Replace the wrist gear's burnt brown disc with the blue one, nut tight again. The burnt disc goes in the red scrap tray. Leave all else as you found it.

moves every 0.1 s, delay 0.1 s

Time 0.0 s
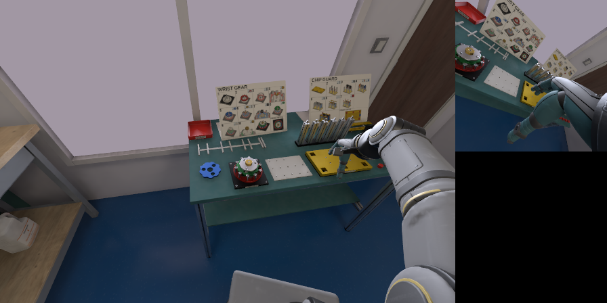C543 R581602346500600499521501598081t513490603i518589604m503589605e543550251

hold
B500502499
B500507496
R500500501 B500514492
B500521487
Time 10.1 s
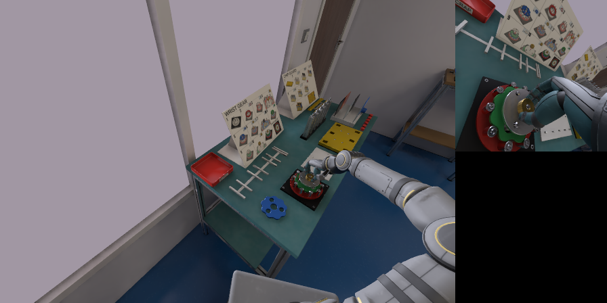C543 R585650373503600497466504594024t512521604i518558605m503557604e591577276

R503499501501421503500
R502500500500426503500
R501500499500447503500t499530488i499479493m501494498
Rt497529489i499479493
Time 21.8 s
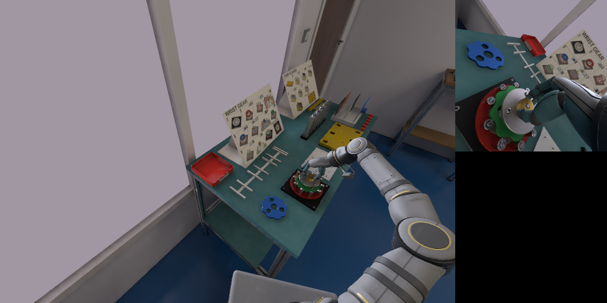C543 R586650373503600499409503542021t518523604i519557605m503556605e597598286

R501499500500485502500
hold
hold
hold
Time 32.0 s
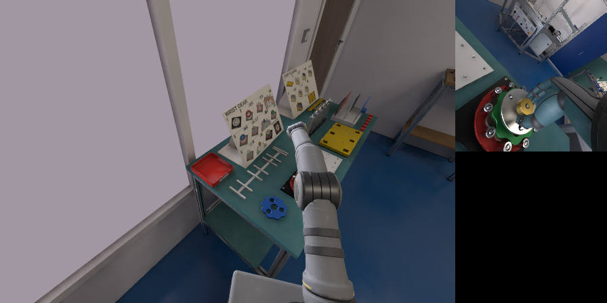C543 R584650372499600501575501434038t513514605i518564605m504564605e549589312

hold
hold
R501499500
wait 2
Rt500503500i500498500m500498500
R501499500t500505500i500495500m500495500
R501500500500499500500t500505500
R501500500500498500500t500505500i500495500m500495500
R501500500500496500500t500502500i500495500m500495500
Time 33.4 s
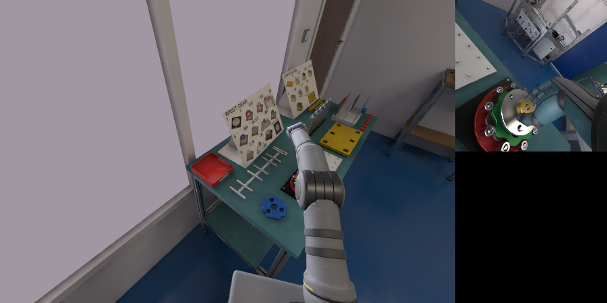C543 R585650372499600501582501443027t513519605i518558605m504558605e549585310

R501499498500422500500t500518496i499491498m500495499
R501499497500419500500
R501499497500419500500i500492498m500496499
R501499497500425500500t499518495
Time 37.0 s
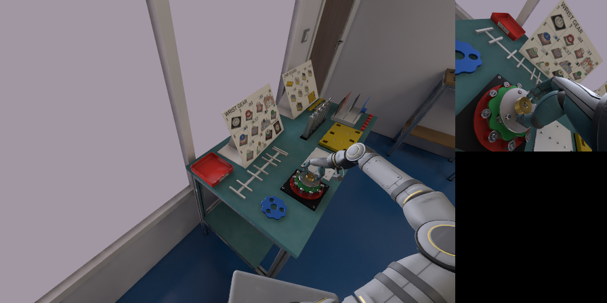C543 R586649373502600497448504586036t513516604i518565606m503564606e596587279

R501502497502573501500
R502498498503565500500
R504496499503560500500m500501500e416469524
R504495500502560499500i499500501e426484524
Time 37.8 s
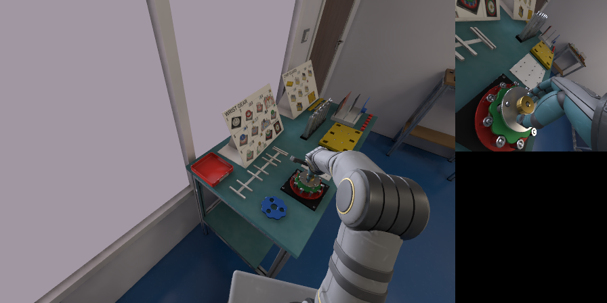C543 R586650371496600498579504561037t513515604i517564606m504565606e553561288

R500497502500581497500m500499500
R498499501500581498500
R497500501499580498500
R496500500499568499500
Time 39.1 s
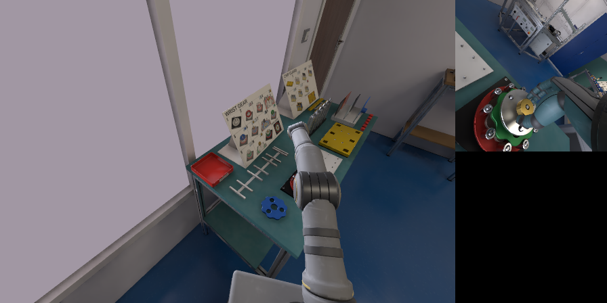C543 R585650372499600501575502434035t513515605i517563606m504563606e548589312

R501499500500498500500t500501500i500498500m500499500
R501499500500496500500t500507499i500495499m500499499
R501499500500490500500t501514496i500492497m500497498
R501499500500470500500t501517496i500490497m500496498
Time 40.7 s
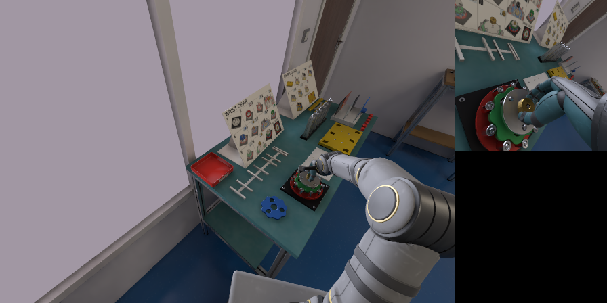C543 R585650372501600497521503598025t513521604i518559606m503558605e573564280

R504496501501428502500m501493498
R505495500502422503500
R505496500502420503500
R505497500502420503500t502516496i499489497m501495499
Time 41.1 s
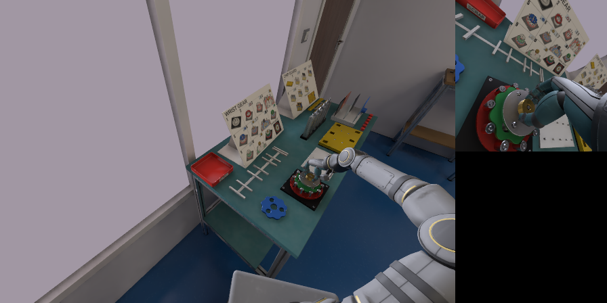C543 R585650373503600496456505589025t512519604i518557605m503557605e592580277

R503498499501428503500
R502498499500450503500
hold
hold
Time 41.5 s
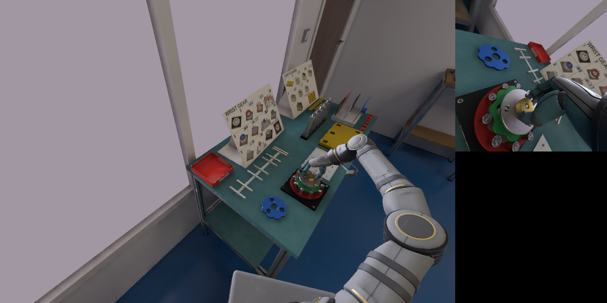C543 R586649373503600500405503532025t516520604i518559606m504557606e593599291

Rt497515496m500495498
hold
hold
R500500500500500500500
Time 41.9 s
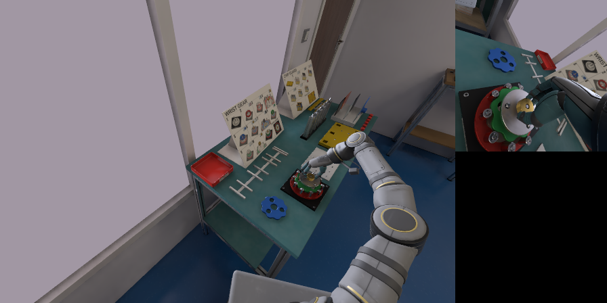C543 R586649373502600500403502523025t515520604i518559606m504557605e591601295

hold
hold
hold
R500500500500500500500
Rt497515495
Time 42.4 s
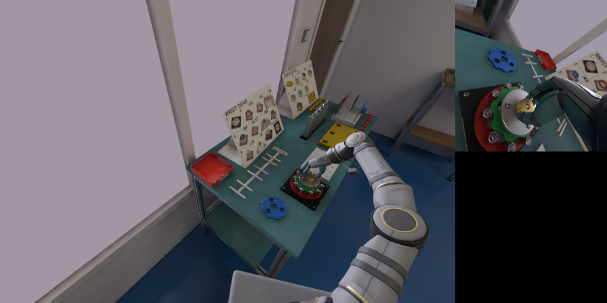C543 R585650373502600500403502522025t514520604i518558606m503557605e591601295

hold
hold
R502499500500501501500t498514497i500490497m500496499
R503498500500502501500t499506499i500496499m500498499
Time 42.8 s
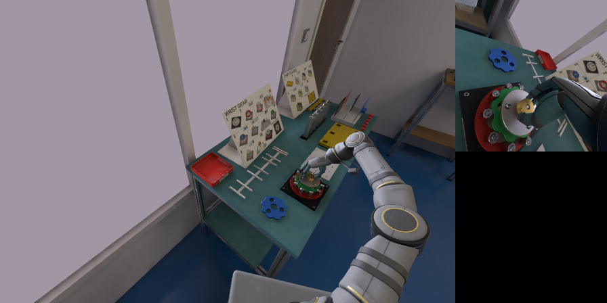C543 R585650373503600500402503522025t513519604i518558605m503557605e591601295

R503498500499504502500t501500500i500501500m500501500
R503498500499510501500t500499500m500501500
R503499500500530501500t500498500i499501500m500501500
R502499500500553500500t500497500i499501500m500502500
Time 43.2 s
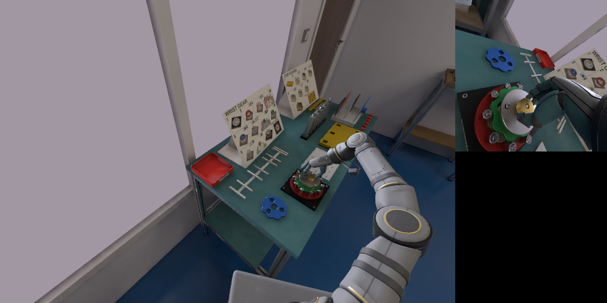C543 R586649373502600499404502528029t514518604i518560606m503559605e591600294

R502499499500570500500t500496500i500503500m500504500
R500500498500578501500t500497500i500503500
R499502497500581501500
R499504496501581501500m500502500
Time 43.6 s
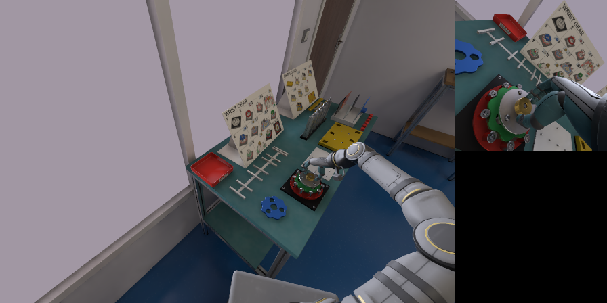C543 R586649373503600497446504584036t514515604i518563606m503562605e595586279

R501502497502574501500t499500500
R504498498503567500500
R505495499503561500500e419470522
R505495500503560500500i500501500
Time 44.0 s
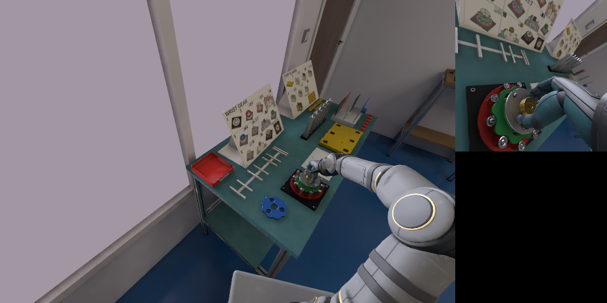C543 R585651372500600496522504597037t513515604i518564606m503564605e573564281

R504494501502561499500m500501500
R502494502502565498500
R502494502501572497500
R501496502501578497500
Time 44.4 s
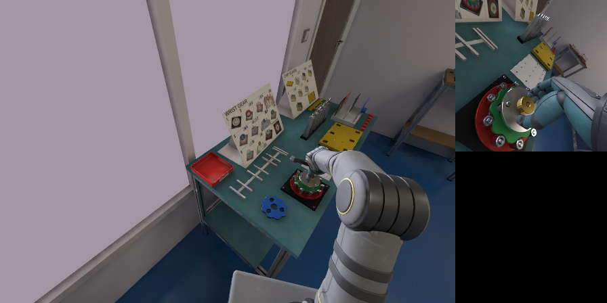C543 R585650371496600498578504563037t513515604i518565606m503564605e553561288

R501497501500581497500
R499498501500581498500
R498499500499580498500
R497500499499571499500
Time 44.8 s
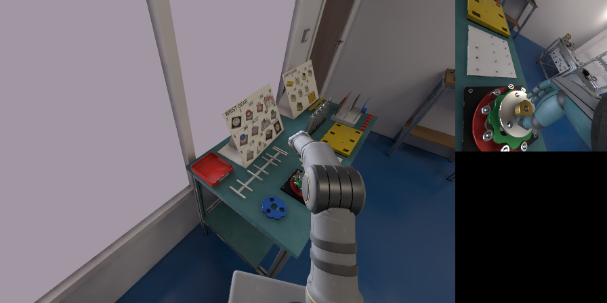C543 R586649372498600501598503481038t512514604i518565606m503564605e546571301

R496501499499548500500
hold
R498501498499510500500
hold
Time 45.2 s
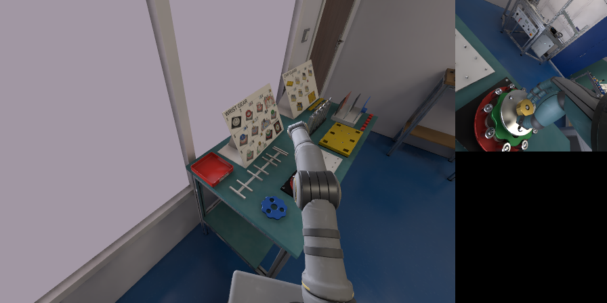C543 R585649372499600501576502436038t512514604i518565606m503564605e548587311

hold
hold
R501499500t500504500i500495500m500495500
Rt500505500i500494500
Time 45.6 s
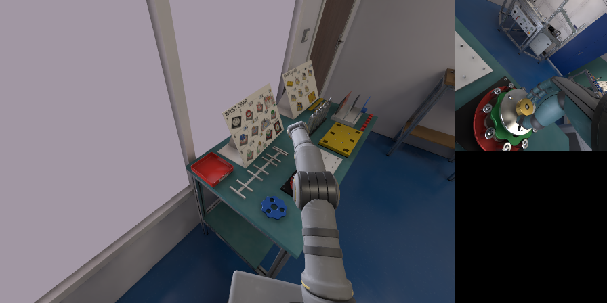C543 R585649372499600501575501434037t512514604i518564606m503564605e548589312

R501500501500499500500i500494500m500495500
R501500500500498500500t500499500i500495500m500495500
R501500500500496500500t501504499i500497499m500499499
R500499500500490500500t501511498i500493498m500498499
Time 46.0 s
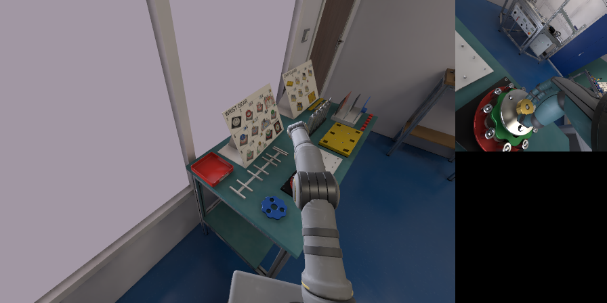C543 R585649372499600501576501435029t512517604i518558606m503558605e548589312

R501499500500470500500t502517496i499491497m500497498e494466482
R501499500500448500500m500497499
R501499499500431500500t501516496i500489497m500495499
R501499499500422500500m500496499
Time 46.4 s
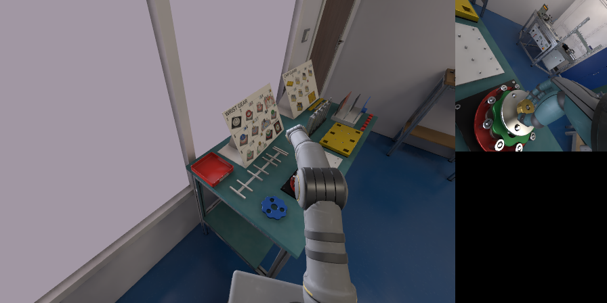C543 R585649372499600500594501465026t513519604i517557605m503557604e546581307

R500499498500419500500i500491498
R500499498500419501500
R500499498500425500500
R500500498501432500500
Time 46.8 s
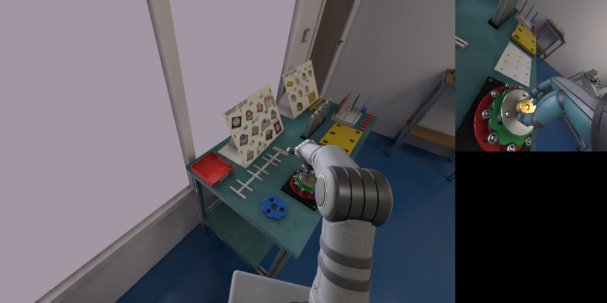C543 R585649372498600498587503549026t514519604i518557605m503556604e548564293

R501500498501438500500
R502500498501442500500t499515496i499489497
R502500499501445500500
R502500499501443501500t498513497i500487497m501495499e587532471
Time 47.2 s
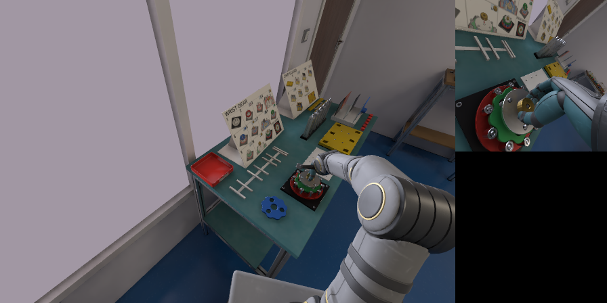C543 R585650372500600497536503593025t514521604i517559605m503558605e560561284

R502499500501436501500
R503497501501428502500
R505496501502423503500
R505496501502420503500
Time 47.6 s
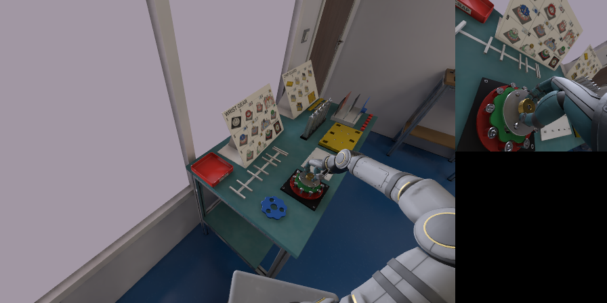C543 R585650372503600496467505594026t510520604i518557605m503558605e586573277

R505497500502420503500t503515496i499490497
R504498500501426503500
R503499499501448503500
R502499498500471502500t497515496
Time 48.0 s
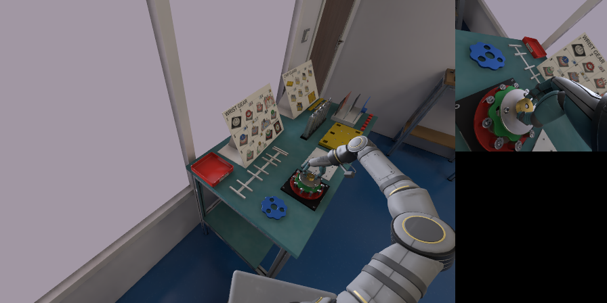C543 R586649373503600500408503539025t516520604i519559606m504557605e595596287

hold
hold
hold
hold
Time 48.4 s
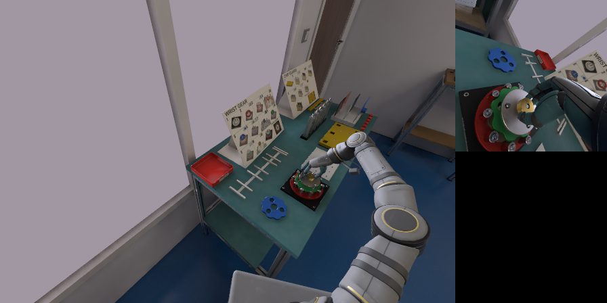C543 R586649373502600500403502523025t513521604i519559606m504558605e591601294

R502499500t499509498i499491498m500496499
R502499500500502501500t500503500i500497500m500499500
R502499500500504501500t500499500i500501500m500501500
R502499500500510501500t500499500i500501500m500501500
R502499500500530500500t500498500i500502500m500502500
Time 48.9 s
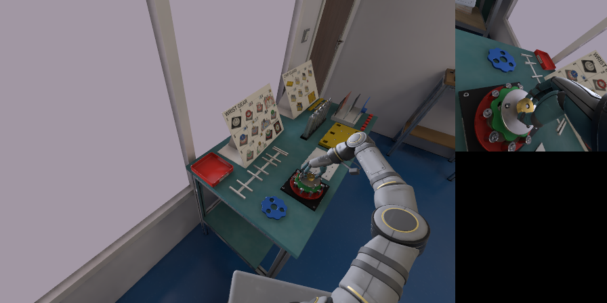C543 R586649373502600500403501524028t514520604i519560606m503559605e591601294

R501499500499552500500t500498500i500502500m500502500e521467450
R500499498500569500500t500496500i500503500m500504500
R499500498500578501500t500497500i500503499
R498502497500581501500
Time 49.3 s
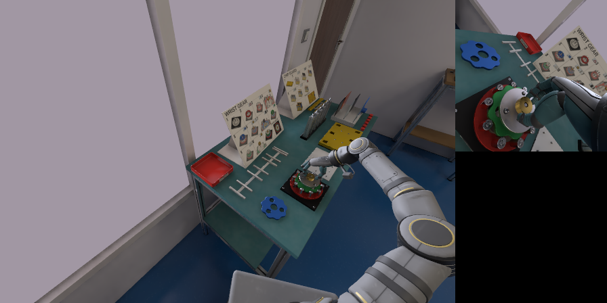C543 R586649373503600499423503563033t513517604i519563606m503562605e596592283

R499504497501580501500i499501500
R501502497502574501500t499499500i499500500
R503498498503566500500i499499500
R505495499503561500500e416469523
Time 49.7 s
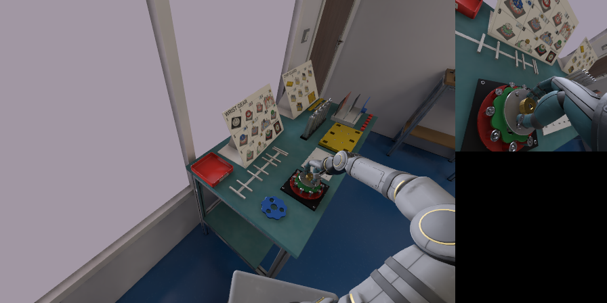C543 R585651372501600495497505600037t513515604i518565606m504564605e581569278

R504494500502560499500e426484523
R503493501502561499500m500501500
R502493502502565498500
R502494502502572497500
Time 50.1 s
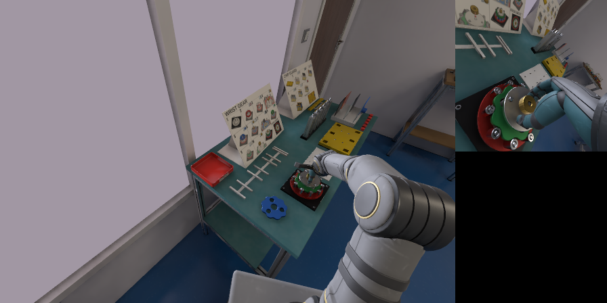C543 R585650371497600497565504576037t513515604i518564605m504564605e553561287

R502496502501577497500
R500497501500581497500
R499498501499581498500
R498499500499580498500
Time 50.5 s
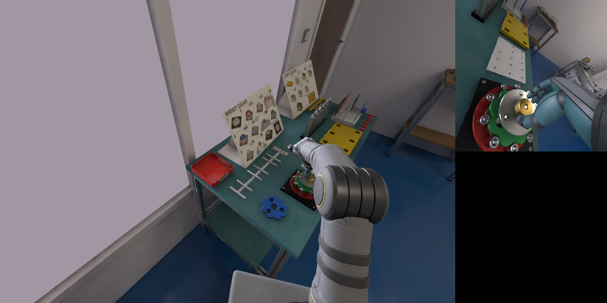C543 R586649372497600500599503514038t512514604i518564605m504564605e547567296

R497500500499570499500
R497501499499548499500t501501500
hold
hold
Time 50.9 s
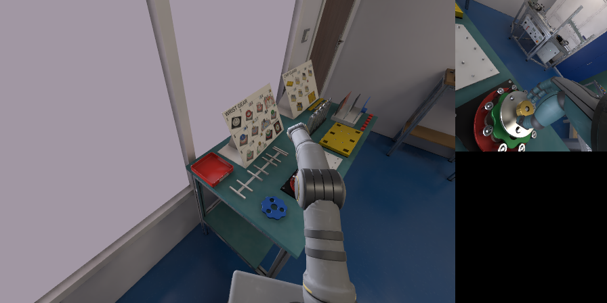C543 R585649372499600502581502441038t512514604i518564605m504564605e548585310

R499500499
hold
hold
Rt500504500i500495500m500496500
Rt500505500m500495500
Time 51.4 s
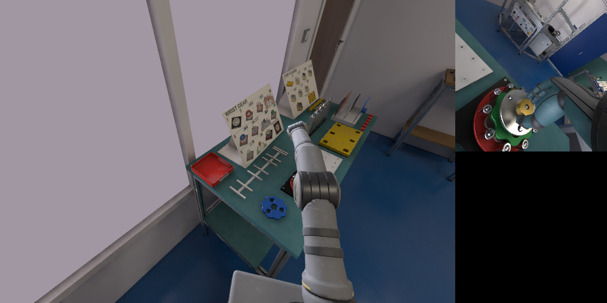C543 R585649372499600501575501434038t513514604i518564605m504564605e548588312

R501500500500499501500i500495500m500495500
R501500501500498501500t500499500i500495500m500495500
R501500500500496500500t500502500i500498500m500499500
R500500500500490500500t500509498i500495498m500499499
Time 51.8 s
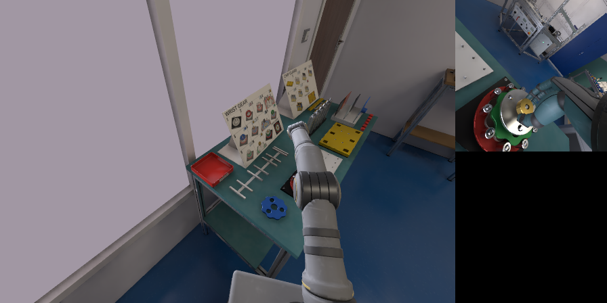C543 R585649372499600501576502435029t513517604i518559606m504559605e548588312

R500499500500470500500t501516497i500492498m500497499e494467482
R501499500500448500500t501516496i500491497
R501498499500431500500t501516496i499490498m500495499
R501499499500422500500
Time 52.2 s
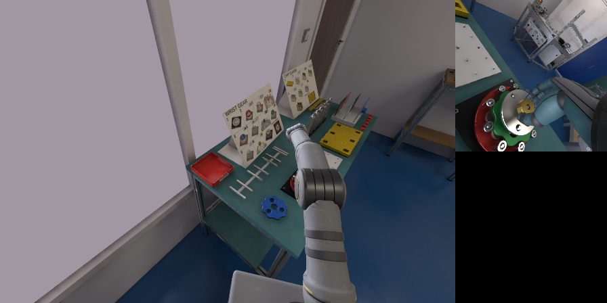C543 R585649372498600501590502456026t513519604i518558605m503558605e547580307

R500499498500419500500t501517496
R500499498500419500500t501517496
R500499498501425500500t500517496
R500500498501432500500
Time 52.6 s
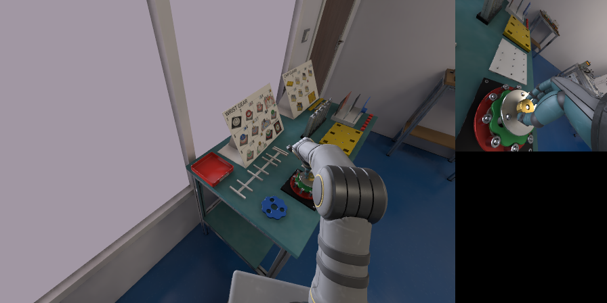C543 R585649372498600499592502539025t514519604i517557605m503557605e548564293

R501500498501438500500
R501501498501442500500t498515496i500488497
R502501499501445500500e576516472
R502501500501443501500
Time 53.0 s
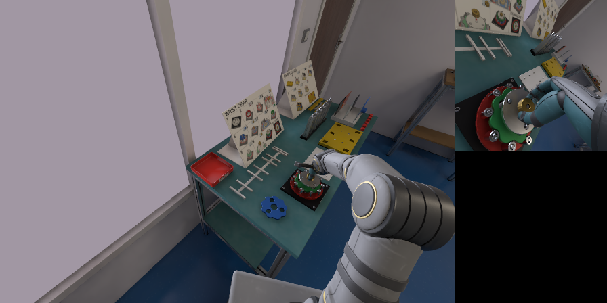C543 R585649372499600497543503590025t514521604i517559605m503558605e560561284

R502499500501436501500
R504496501502428502500t501513497m501493498
R505495501502423503500
R505495501502421503500
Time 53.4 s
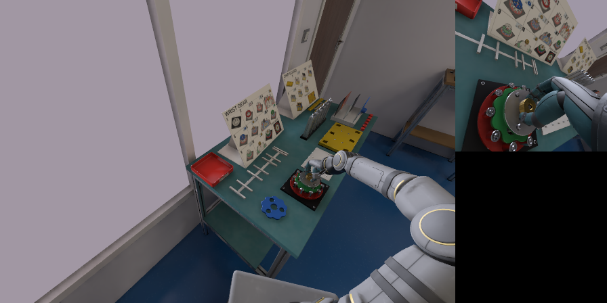C543 R585650372502600496478505597025t511521604i518558605m503559605e587573277

R505497500502421503500t503516496i499490497
R504499499501426503500
R503501498500447503500
hold
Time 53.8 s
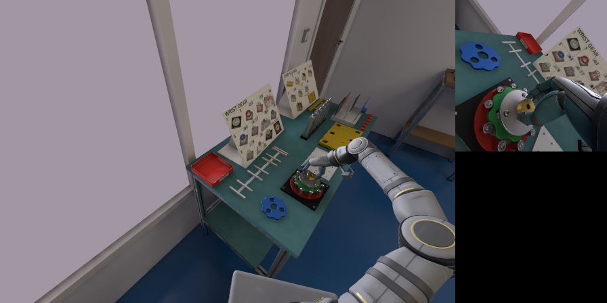C543 R586649373503600499412503547025t515520605i518558605m504557605e595596287

Rt498515496m500496498
hold
hold
hold
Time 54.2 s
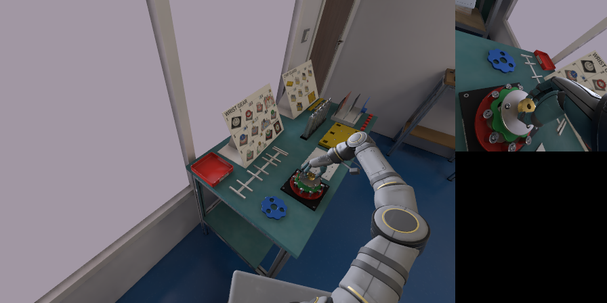C543 R586649373501600500403501523026t513520604i518558605m503558605e591601294

R501495500500500500500
R501489500
R500477500
R499468497
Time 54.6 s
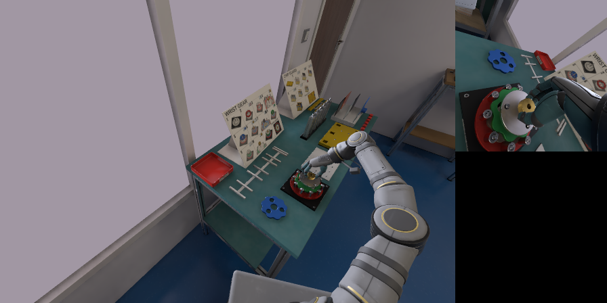C543 R586648373501600500403501523026t513520604i518558605m503558605e591601294

R491467481
R481473462e522470454
R473483444
R467492434
